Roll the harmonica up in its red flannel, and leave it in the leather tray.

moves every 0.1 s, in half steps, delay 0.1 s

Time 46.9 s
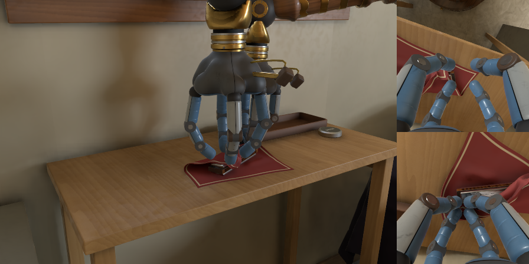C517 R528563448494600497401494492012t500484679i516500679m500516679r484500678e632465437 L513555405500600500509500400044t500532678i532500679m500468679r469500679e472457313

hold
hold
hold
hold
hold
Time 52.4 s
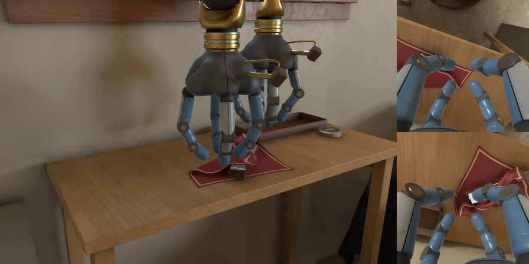C517 R537549445500600500400500497059t500460679i538500678m500538679r461500679e641467437 L508554401500600500509500400044t500532678i532500679m500468679r469500679e470453310

R513508431500522500500t500486500i516500500m500516500r484500500 L418488440e510458425
R513508428500520500500t500491500 L424490443e543478418
R514510427500520500500 L436490450e554492429
R516510428500522500500 L456492465e543498455
R514510429500522500500 L472496480e527502476
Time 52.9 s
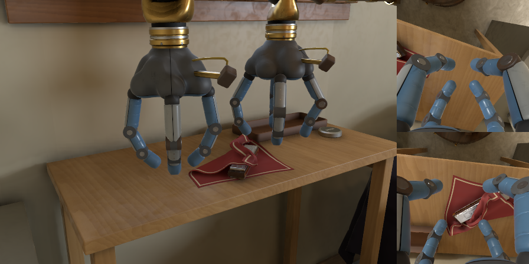C517 R540552424499600500402499519099t500440679i559500679m500559679r441500679e646476421 L487551386500600500509500400044t500532678i532500679m500468679r469500679e476443288

R512510429500520500500 L487498490e513502490
R510510431500520500500 Le504502499
R511520435501518499500
R510534445501516499500
R506548466500510500500
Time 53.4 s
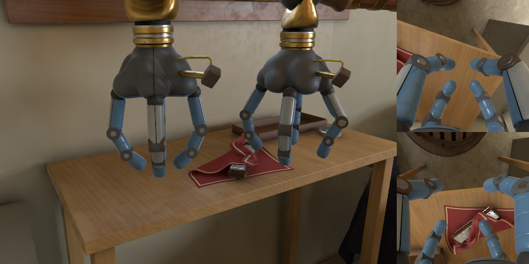C517 R543556407499600500407499536100t500440679i560500679m500560679r440500679e648481410 L484551384500600500509500400044t500532678i532500679m500468679r469500679e478443287

R501554487e492500491
R489542500
R477524508
R470510507
R467502507
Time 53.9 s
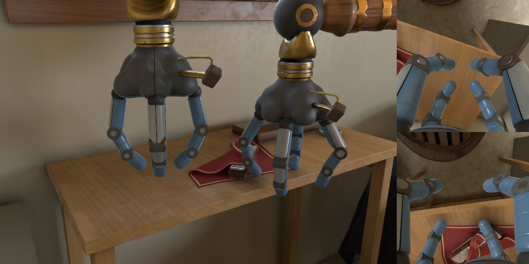C517 R541567404500600500408500540100t500440679i560500679m500560679r440500679e644482407 L484551384500600500509500400044t500532678i532500679m500468679r469500679e478443287

R467498507
R467498510
R469498511
R467498513
R467498515
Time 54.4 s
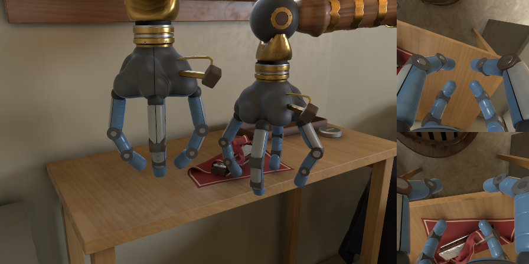C517 R531568407500600500408500540100t500440679i560500679m500560679r440500679e634478413 L484551384500600500509500400044t500532678i532500679m500468679r469500679e478443287

R472496520
R474498520
R476498524
R479498524
R479498527
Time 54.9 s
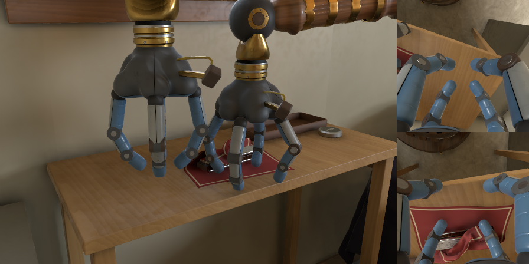C517 R523568412500600500408500540100t500440679i560500679m500559679r440500679e625473418 L484551384500600500509500400044t500532678i532500679m500468679r469500679e478443287

R483498525
R489496525
R494498517
R497498508
hold
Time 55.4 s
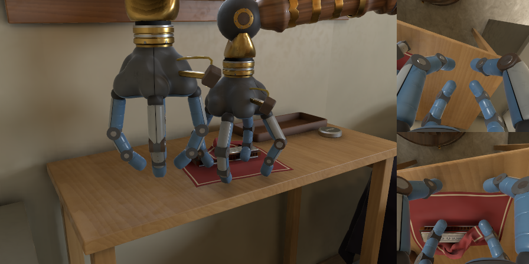C517 R518567419500600500408500540100t500440679i560500679m500559679r440499679e619470421 L484551384500600500509500400044t500532678i532500679m500468679r469500679e478443287

R501498501
hold
hold
hold
hold
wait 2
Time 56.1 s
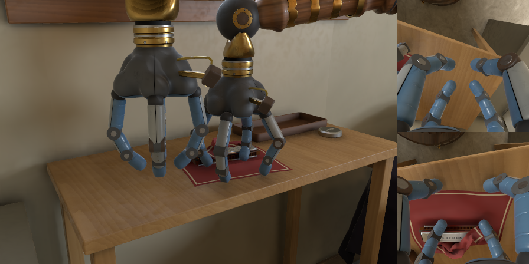C517 R518567419500600500408500540100t500440679i560500679m500559679r440499679e619470421 L484551384500600500509500400044t500532678i532500679m500468679r469500679e478443287

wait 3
R503496494
R504492487t500503500i498500500m500497500r503501500
R506482480500496500500t500509500i492500500m500492500r509501500e500498506
R504468479500490500500t500512500i488500500m500488500r513500500
R503450497500478500500t500513500i488500500m500488500r513500500
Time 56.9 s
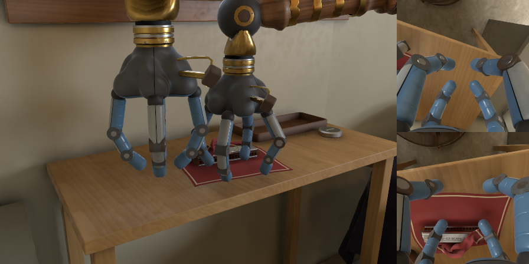C517 R518566417499600500408499538093t500444679i557500679m500556679r444500679e620470421 L484551384500600500509500400044t500532678i532500679m500468679r469500679e478443287

R503440517500468500500t500513500i488500500m500488500r513500500
R498452533499468499500t500513500i488500500m500488500r513500500
R494474540500472497500t500513500i488500500m500488500r513500500
R491488545501472499500t500506500i488500500m500488500r506500500
R491494548500474500500t500505500i495500500m500495500r506500499
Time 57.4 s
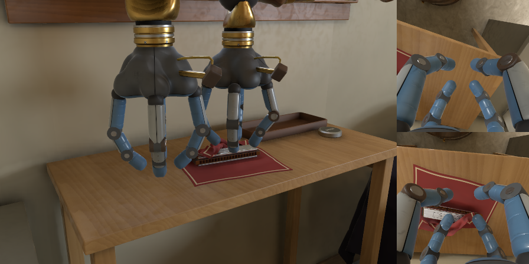C517 R517554423500600500401500512049t500467679i536500679m500536679r466500680e620466430 L484551384500600500509500400044t500532678i532500679m500468679r469500679e478443287

R491496551500474500500i495500500m500496500
R493494552500474500500t500505498i495500498m500495498r507500497e482472532
R493496549500474500500t500501500i498500500m500498500r502500500e482472530
R491496551500476500500t500499500e480472525
R491496551500476500500
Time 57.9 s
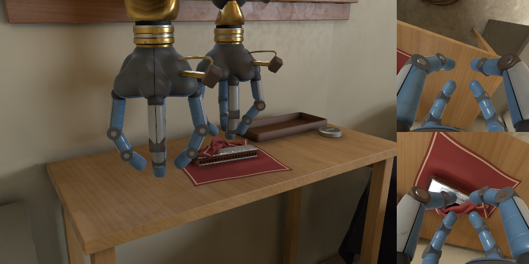C517 R515553436500600500401500489037t500472678i529500678m500529678r472500678e617460436 L484551384500600500509500400044t500532678i532500679m500468679r469500679e478443287

R491496551500474500500
R493502549501474501500
R493512544500478503500
R496526530500486500500
R499536513500494500500
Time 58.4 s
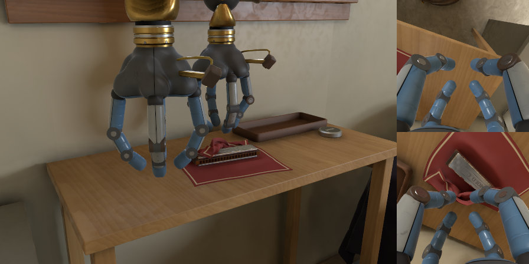C517 R512555451500600500406500465040t500470679i530500679m500530679r470500679e610454440 L484551384500600500509500400044t500532678i532500679m500468679r469500679e478443287

R501536501501498501500
R503532497
R504522499
R504514499
hold
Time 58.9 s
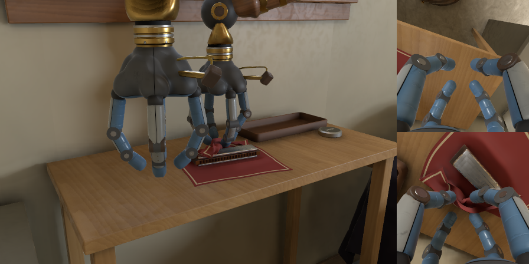C517 R512564452500600500407500463040t500470679i530500679m500530679r470500679e608454438 L484551384500600500509500400044t500532678i532500679m500468679r469500679e478443287

R501500499
Rt500503500i498500500m500497500r503500500
Rt500505500i495500500m500495500r505500500
Rt500505500m500495500r505500500
Rt500505500i495500500m500494500r505500500
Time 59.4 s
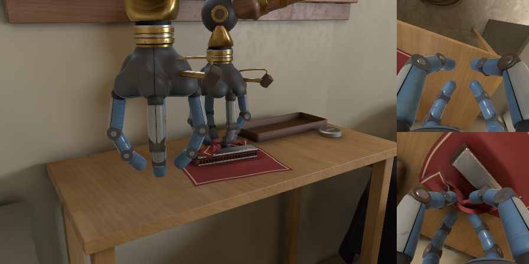C517 R511564452500600500407500463033t500474679i527500679m500527679r474500679e607454437 L484551384500600500509500400044t500532678i532500679m500468679r469500679e478443287

Rt500505500i495500500m500494500r505500500
Rt500505500i495500500m500494500r506500500
Rt500505500i495500500m500494500r506500500
Rt500505500i495500500m500494500r506500500
Rt500505500i495500500m500494500r506500500
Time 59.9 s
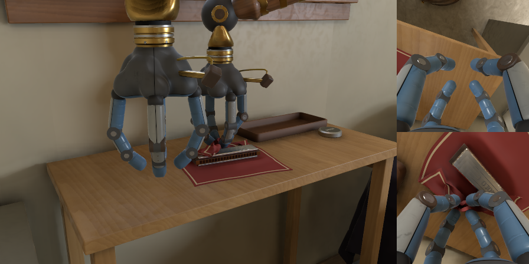C517 R511564452500600500407500463019t500481679i520500679m500519680r481500679e607454437 L484551384500600500509500400044t500532678i532500679m500468679r469500679e478443287

Rt500505500i494500500m500493499r506500499
Rt500505500i494500500m500493499r507500499
Rt500505500i494500499m500493499r506500499
Rt500506499i493500499m500493499r507500499
Rt500507499i492501499m500491501r505500499
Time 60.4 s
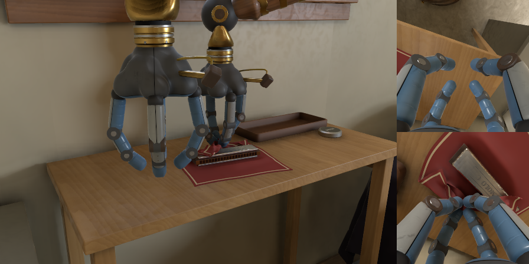C517 R511564452500600500407500463006t500487680i514499680m500513681r486500680e607454437 L484551384500600500509500400044t500532678i532500679m500468679r469500679e478443287

Rt500503498i491501499m500496498r503499498
Ri489501499
Rt500507497i488501497m501488494r509498496
Rt500514494i483501489m501478491r518499491
Rt500520489i476501481m501470485r525499485
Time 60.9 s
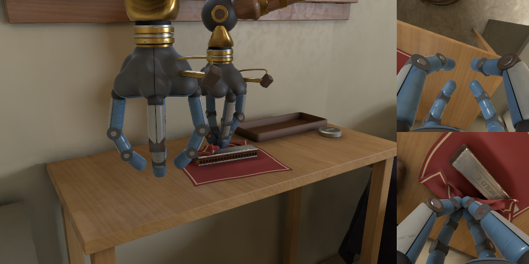C517 R511564452500600500407500463006t500487681i510499684m499513682r487501681e607454437 L484551384500600500509500400044t500532678i532500679m500468679r469500679e478443287

Rt500521487i475500480m501467481r528499482
hold
Ri476499483m501467480
hold
R504492496
R504486493
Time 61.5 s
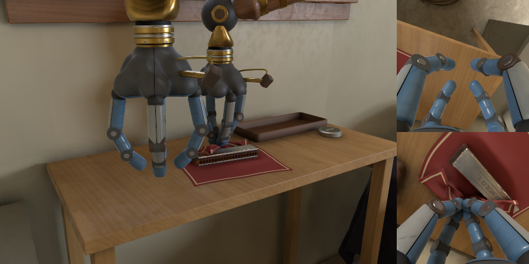C517 R512564452500600500407500463002t500490680i508501680m499512684r489503680e607454437 L484551384500600500509500400044t500532678i532500679m500468679r469500679e478443287

R506478489
R509472486
R509476489e508496511
R506484492
R501490496
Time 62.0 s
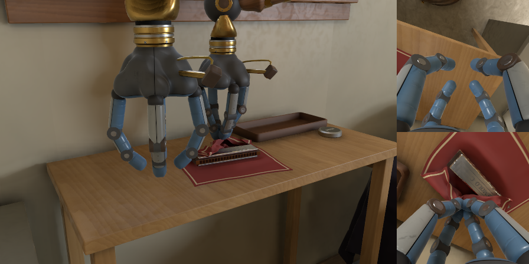C517 R513559449500600500407500463002t500490680i508501680m499512684r489503680e612455439 L484551384500600500509500400044t500532678i532500679m500468679r469500679e478443287

hold
hold
hold
R506492497
R507484493
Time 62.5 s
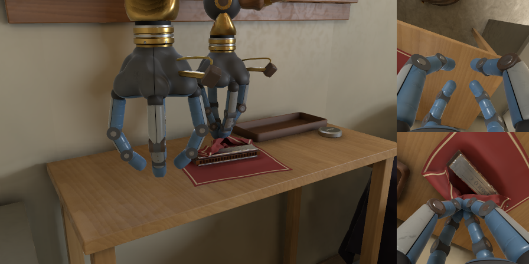C517 R513558449500600500407500463002t500490680i508501680m499512684r489503680e612455440 L484551384500600500509500400044t500532678i532500679m500468679r469500679e478443287

R510474487t500519489
R513468484
R516466479
R517470472
R518486468
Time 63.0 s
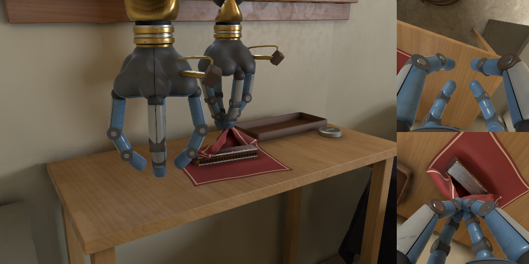C517 R515551445499600500407500463002t500490680i508502680m499512684r488503680e617456441 L484551384500600500509500400044t500532678i532500679m500468679r469500679e478443287

R520502466
R520510463
R518512465
R517516469
R516520470e506508492
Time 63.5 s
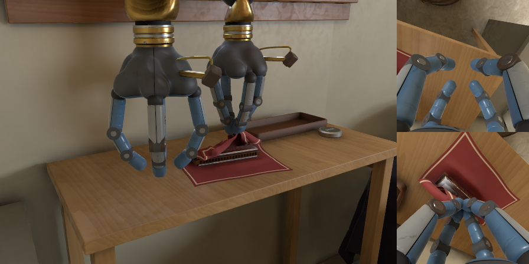C517 R520552436500600500407500463002t500490680i508502680m499512684r488503680e623461439 L484551384500600500509500400044t500532678i532500679m500468679r469500679e478443287

R514522475
R510522479
R509518483
R506510489
hold
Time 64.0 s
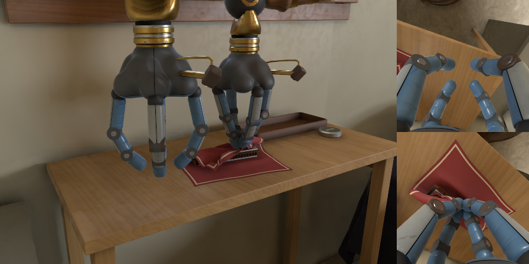C517 R523558430500600500407500463002t500490680i508502680m499512684r489503680e624463436 L484551384500600500509500400044t500532678i532500679m500468679r469500679e478443287

hold
R503498500
hold
hold
hold
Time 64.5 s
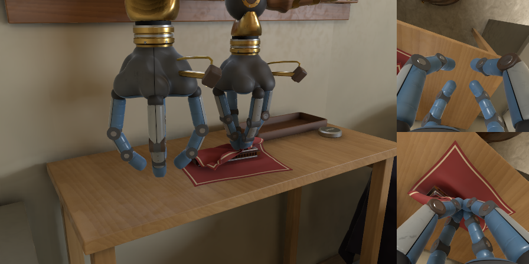C517 R523558430500600500407500463002t500490680i508502680m499512684r488503680e625464436 L484551384500600500509500400044t500532678i532500679m500468679r469500679e478443287

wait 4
R500494503
R497490508
R493488518
R490492524
R489502525
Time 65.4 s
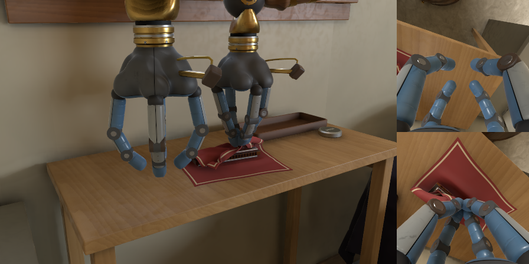C517 R522557433500600500407500463002t500490680i508502680m499512684r489503680e624463437 L484551384500600500509500400044t500532678i532500679m500468679r469500679e478443287

R489514523
R496514516
R500510506
R503506500
hold
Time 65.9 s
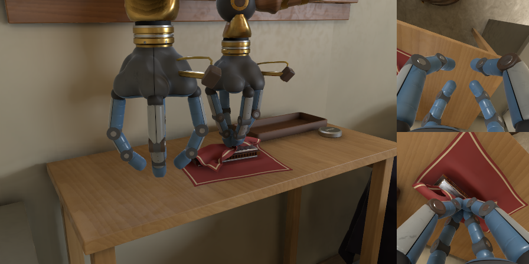C517 R519559438500600500407500463002t500490680i508502680m499512684r489503680e620461437 L484551384500600500509500400044t500532678i532500679m500468679r469500679e478443287

hold
hold
R500490500 L510500504t500506500i506500500m500495500r494500500
R499478504 L521500513t500511500i511500500m500489500r489500500
R496464510 L540500526t500515500i516500500m500484500r484500500
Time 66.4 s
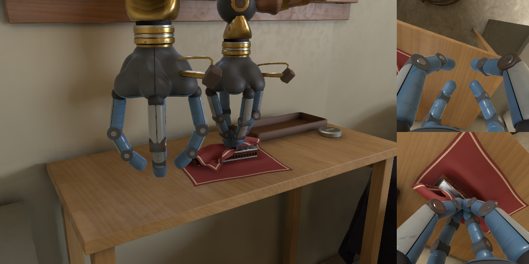C517 R519559438500600500407500463002t500490680i508502680m499512684r489503680e620461437 L485551384500600500509500400047t500533678i533500679m500467679r467500679e479444287

R493456516 L555502536t500516500i517500500m500482500r482500500
R487460527 L569502547t500517500i518500500m500482500r482500500
R480472540e473470521 L578502553500502500500e511550554
R477488551 L580506555500510500500m500493500
R476504555499500499500 L576510557500518500500
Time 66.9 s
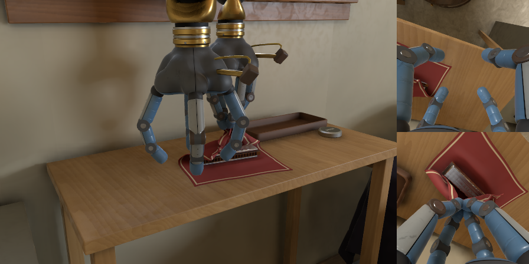C517 R516550444500600500407500463002t500490680i508502680m499512684r489503680e618457442 L500552395500600500508500400096t500558679i557500679m500443679r443500679e482454296

R476516549496500499500 L568514554500526500500
R480522545496500499500 L558514550500532500500e493532569
R484528538493500499500 L549514544500534500500e489524565
R487530532493500499500 L541514538500534500500
R491524523494500497500 L535512533500530500500
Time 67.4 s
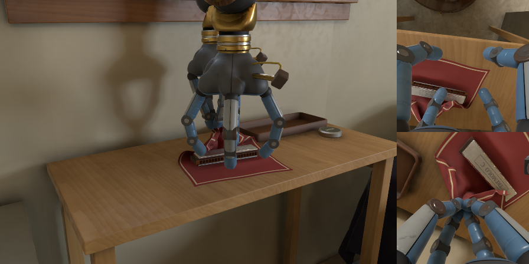C517 R509555458502600495407500463002t500490680i508502680m499512684r489503680e604449441 L517556410500600500483500401100t500560679i559500679m500440679r441500679e482464314

R496512513 L530508527501526501500
R500504506 L523506520501518501500
L514504511501510499500
L508500506501504499500
hold
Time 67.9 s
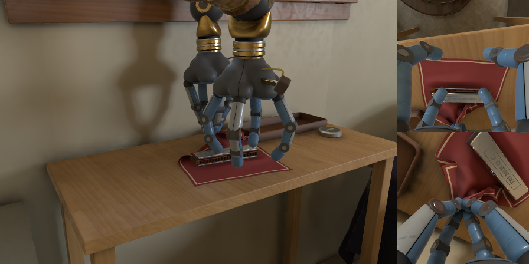C517 R508559461504600492407501463002t500490680i508502680m499512684r489503680e596446438 L523559417500600500463500407100t500560679i559500679m500440679r441500679e482468324

hold
hold
hold
hold
R503502500501500501500 Lt500498500i498500500m500502500r502500500
R500506503503500503500 Lt500493500i492500500m500508500r508500500
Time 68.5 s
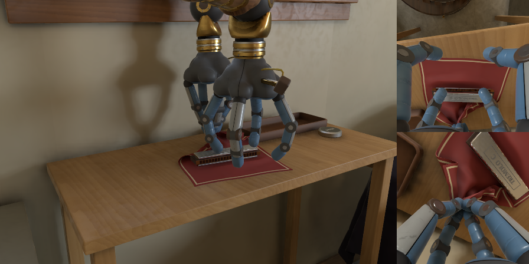C517 R508559461504600493407501463002t500490680i508502680m499512684r489503680e596446438 L524559417500600500462500407100t500560679i559500679m500440679r441500679e482468324

R497514508507500504500 Lt500489500i488500500m500512500r512500500
R496522513510500504500 Lt500489500i488500500m500512500r512500500
R496526513510500504500 Lt500489500i488500500m500512500r512500500
R497524511507500504500 L500498497t500489500i488500500m500512500r512500500
R500516506 L494498497t500489500i488500500m500512500r512500500
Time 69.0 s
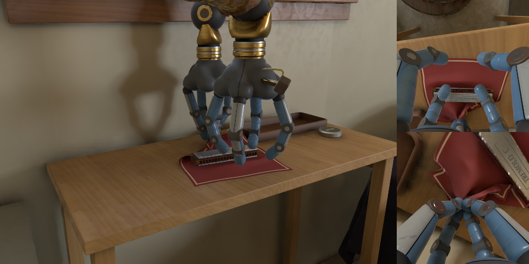C517 R506565465501600498407500463002t500490680i508502680m499512684r489503680e593446435 L524559417500600500463500407072t500546679i545500679m500454679r455500679e482468324

R500508503m501467481r526497483 L487496496t500498500i498500499m500502499r502500499
R501502501t500510492i486498489m501478486r516497488 L472492494t500496498i492500497m500508497r507500497
Rt500491499i510498499m501503496r496497497 L456490493t500498500i497500500m500503500r502500500e477482489
R503496500t500488497i522499501m501517495r480497501 L445488493t500497501r502500501e473478487
Rt500483501i522500502m501522499r481498500 L439486493t500498501i498500501m500502501r502500501e476476484
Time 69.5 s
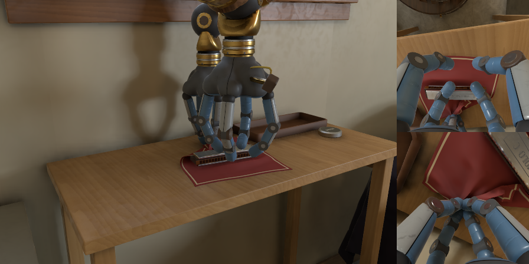C517 R505568466500600500407500463004t500488679i509500678m499511682r487502679e590445433 L517558416500600500463500407049t500535678i533500678m500467677r466500677e479465322

R503494500t500486501i514500501m500517499 L435486494500498500500t500499500r501500500e479478484
Rt500498501i499500500m500501500r501500500 L436486501500494500500t500493497i489500496m500511496r510500496e484484490
R503488500t500498500i501500500m500501499r499500500 L445488515500488500500t500498500i499500500m500501500r501500500
R504480499t500497500i504500500m500503500r498500500 L456490530501482501500t500497499i496500499m500504499r504500499
R507468499 L469494540500478503500t500494497i491500496m500509496r509500496
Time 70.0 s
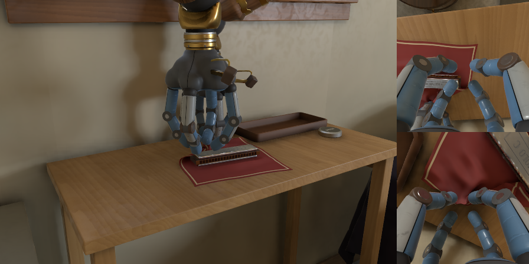C517 R505567466500600500407500463035t500473679i527500679m500527679r472500679e591445433 L500554417501600500467500406038t500530677i527500677m500473677r472500677e474461319

R513460499500504500500m500503500 L481496544499476501500t500501501i504500501m500496501r497500501
R533462493500512500500 L491498540500478500500
R555468485499520499500 L493498535501480501500r493500504
R568472480499524499500e592548513 L493498535501480501500e520522531
R576478480500530500500 L491498540501478501500i501500501m500499501e521524538
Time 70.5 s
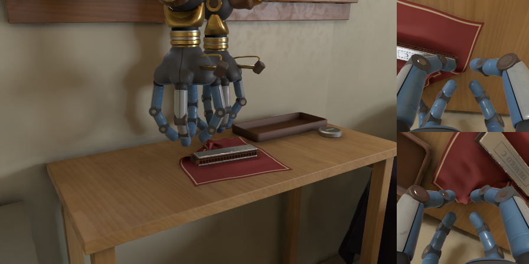C517 R511558465500600500404500471043t500469679i532500679m500532679r469500679e607450442 L494554428501600499487500401043t500531679i531500678m500469678r469500678e481468326

R574486480499530499500 L491498540500478503500
R554490486499520499500 L493498538500480503500
R531494492499512499500 L496500530501484501500
R513498496 L496500518501490501500
L497498508501494501500
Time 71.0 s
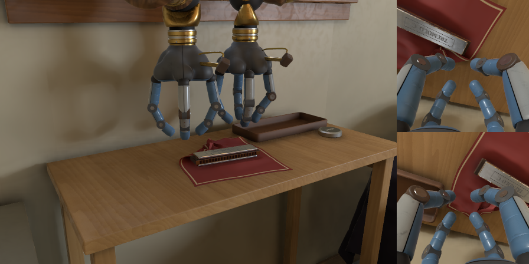C517 R527553462499600500400499492043t500469679i532500679m500532679r469500679e627461440 L492554439501600499507499400044t500532679i532500679m500468679r468500679e488474335

L500498503
hold
hold
hold
hold
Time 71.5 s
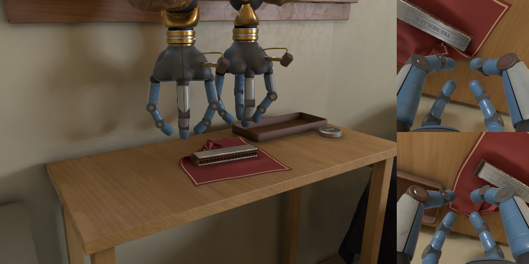C517 R527554462500600500400500492043t500469679i532500679m500532679r469500679e627461440 L491554440500600500509500400044t500532679i532500679m500468679r468500679e488474336

R508498497t500496500i504500500m500504500r496500500 L506500503501506501500t500495500i495500500m500505500r506500500
R514498497t500490500i509500500m500510500r490500500 L511502506503512503500t500489500i489500500m500511500r511500500
R523500494t500485500i514500500m500514500r485500500 L521506510507520504500t500488500i487500500m500513500r513500500
R533500493t500484500i517500500m500517500r483500500 L527510516510528507500t500498499i495500498m500505498r505500498
R542498492t500483500i518500500m500518500r482500500 L531512520511532509500t500493496i488500494m500512494r513500494e479490507
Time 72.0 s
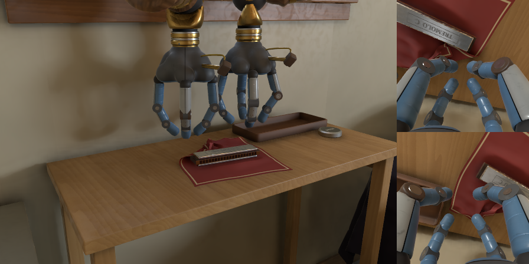C517 R530554461500600500400500492067t500456679i543500679m500543679r457500679e632464439 L494555442498600503497503400023t500520679i521500679m500478679r479500680e486473336

R547498490t500487500i514500500m500514500r486500500 L534514520513534507500t500499500i498500499m500502499r502500499e477488508
R545500486500502500500 L531514520513534507500t500494498i492500497m500508497r508500497e480490508
R544502482501506499500 L530516518511532509500t500491496i487500494m500513494r513500493e483492508
R538502473500510497500 L525524514508526506500t500488493i483500490m500517490r517500490
R531502466499514499500 L517532511507518504500
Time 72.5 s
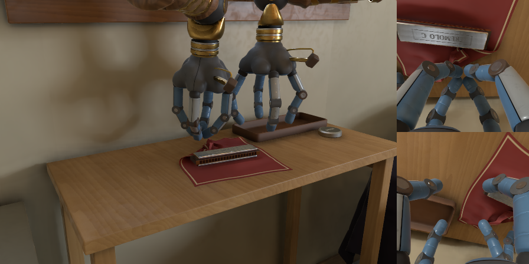C517 R541554458499600500400499494099t500440679i559500679m500559679r441500679e642469435 L501559448493599514469511406007t500514675i512500674m500488675r489500675e482471338

R523502463500516500500 L506534506504510501500t500507503i508499504m500492504r492500504
R516502462500516500500 L501528501t500505503i505499503m500495503r495499503
R510502462500516500500 L499520501503500500500
R509502463500516497500e503510480 L496512504504500501500t500495498i494500497m500507497r507500497
R506502463500516497500 L487504510504502501500t500489494i486500492m500515491r515500491
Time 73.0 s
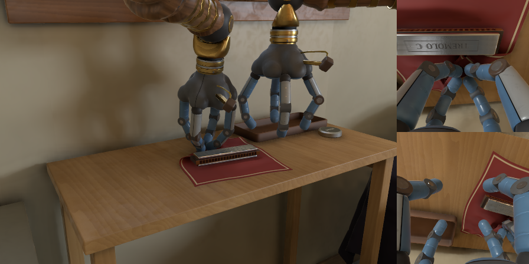C517 R546555449499600500400499509099t500440679i559500679m500559679r441500679e648475425 L502568450493598518460514409014t500518677i514500676m500485677r486500677e483472340

R507502465500516500500 L477498514504506501500t500489494i485500491m500515491r515500491
R507502465500516500500 L472498517504508501500t500493496i489500494m500511493r511500493
R506500463500516500500 L469498517504508501500t500495497i492500495m500509495r509500495
R504502462500516500500 L466498517504508501500t500496498i493500496m500508496r508500496e477488514
R502504462500516500500 L466498517503510500500t500505504i508499505m500493505r492500505e476488515
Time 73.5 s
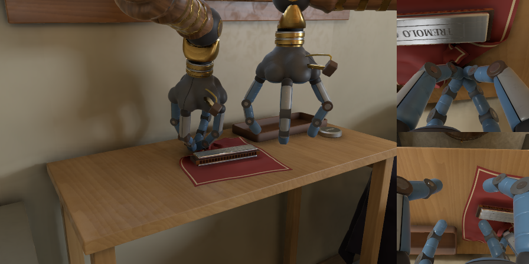C517 R547555438500600500403500526099t500440679i559500679m500559679r441500679e650479415 L495569455493597522454516413004t500513675i510501674m500489675r490500674e479470342

R496504462500514500500 L465498518501508501500t500503502i503499502m500498502r497500502e482490516
R490504459500514500500 L466498517501506501500t500504502i506499503m500495503r493499503
R482504462500512500500 L465498513501506501500t500502501i504500502
R475506463500508500500 L467498513500506500500
R466506472500506500500 L476498510500506500500
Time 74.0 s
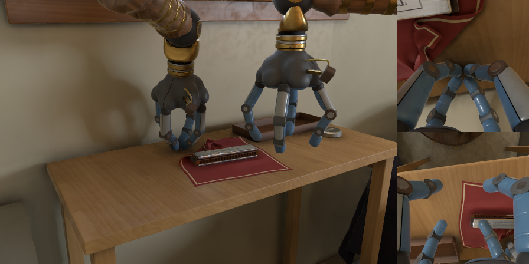C517 R545557429500600500407500537099t500440679i559500679m500559679r441500679e647481410 L486569459494597523449517416013t500517678i516500678m500484678r484500678e475468345

R462506476 L484498507t500502501m500499500
R460504477 L494492503
R460504480 L499484499t500502501
R460504480 L503472497499492499500
R460504480 L504464496496484496500t500503500i503500500m500497500r497500500
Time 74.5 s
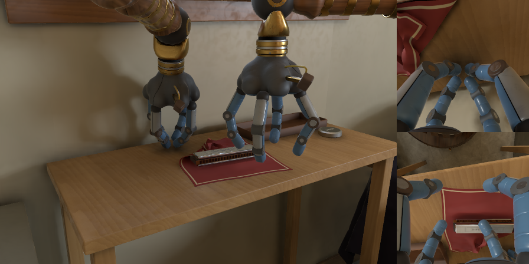C517 R534559422501600500408501540099t500440679i559500679m500559679r441500679e637478414 L482567461495597523447517417016t500518679i517500679m500482679r482500679e473466346

R465502482e463482520 L507472496493476496500t500508500i509500500m500491500r491500500
R472502486 L507482496489468494500t500513500i514500500m500486500r487500500
R482502490 L507488496487464493500t500510500
R490500493 L507490496487464493500
R496498496 L507490496489464494500
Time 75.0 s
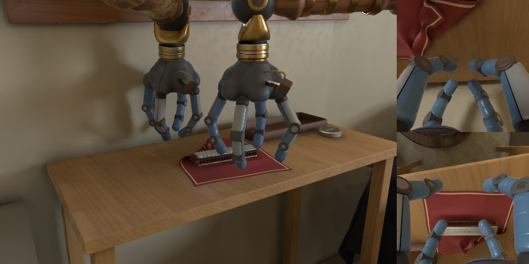C517 R525560418500600500408500540099t500440679i559500679m500559679r441500679e628474418 L483561460495599514469512406040t500530679i529500678m500471678r471500678e478469348

L507490496489464494500e521514527
L506492494489466494500
L506494494489470494500
L503494497492478497500
L504494499496486499500
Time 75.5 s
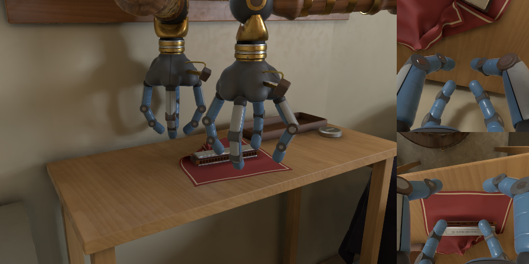C517 R524560418500600500408500540099t500440679i559500679m500559679r441500679e628474418 L484559458499600502502502400044t500532679i532500679m500468679r469500679e484473353

hold
L501498499500498500500
L501498499
hold
R504498499 L503498497t500503500i503500500m500497500r497500500
R516498501 L510498496500504503500
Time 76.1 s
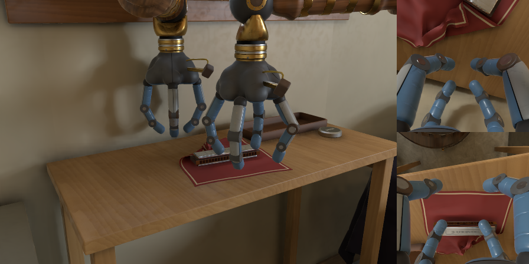C517 R524560418500600500408500540099t500440679i559500679m500559679r441500679e628474418 L484559458500600500509500400046t500533679i533500679m500467679r468500679e486474354

R533498504 L521496493500508508500r497500500
R557496506 L537496489500514514500
R572492507e564536439 L550496485503520520500
R562494506e551530435 L561496482501526524500
R542496503 L564498479501528527500
